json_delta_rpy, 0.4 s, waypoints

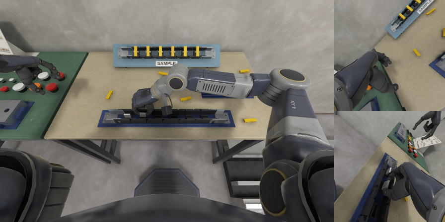R 384 107 903, 0 12 -99, 2 99 12, 13, tips 15 27 124, 15 65 125, 7 45 63, -10 43 56, -22 42 51. L 433 437 1032, 0 0 -100, -98 17 0, 64, tips 15 -7 125, 24 -86 126, 6 -86 126, -10 -40 66, -21 -40 59. Base. Head 0 58. Camera 102 2 1372, 53 0 -85, 0 -100 0

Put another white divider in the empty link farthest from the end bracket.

{"right": {"position": {"x": -0.4, "y": -1.7, "z": -5.2}, "rotation": {"roll": -0.8, "pitch": 0.0, "yaw": 0.0}, "grip": 0.00, "thumb": {"thumb_x": 0.9, "thumb_y": 11.5, "thumb_z": -2.8}, "index": {"index_x": 1.5, "index_y": -11.6, "index_z": -3.0}, "middle": {"middle_x": 0.0, "middle_y": 0.0, "middle_z": -0.1}, "ring": {"ring_x": 0.2, "ring_y": -0.5, "ring_z": 0.1}, "little": {"little_x": 0.7, "little_y": -0.9, "little_z": 0.7}}, "left": {"position": {"x": 0.0, "y": -0.2, "z": 0.2}, "rotation": {"roll": -0.2, "pitch": -0.1, "yaw": 0.1}, "thumb": {"thumb_x": 0.0, "thumb_y": -0.3, "thumb_z": 0.0}, "index": {"index_x": 0.0, "index_y": -0.2, "index_z": 0.0}, "middle": {"middle_x": 0.0, "middle_y": -0.2, "middle_z": 0.0}, "ring": {"ring_x": 0.0, "ring_y": 0.0, "ring_z": 0.1}, "little": {"little_x": 0.2, "little_y": 0.0, "little_z": 0.1}}, "base": {"forward": 0.1, "left": -0.4, "turn_left": 0.0}, "head": {"pan": -0.2, "tilt": -0.2}}
